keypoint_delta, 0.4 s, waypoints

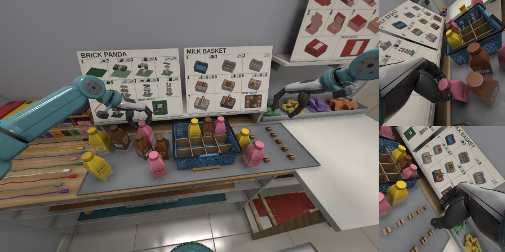R 362 292 391, 0 100 0, -50 0 87, 43, tips 15 18 125, 21 76 125, 4 76 125. L -207 374 403, 0 100 0, -81 0 -59, 40, tips 15 -19 124, 21 -74 125, 4 -74 125. Camera 515, 0 69 72, 100 0 0

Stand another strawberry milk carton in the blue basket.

R500500500497500504502500496t500500500i500500500m500500500 L500500500510500507490500493t500494500i500505500m500507500
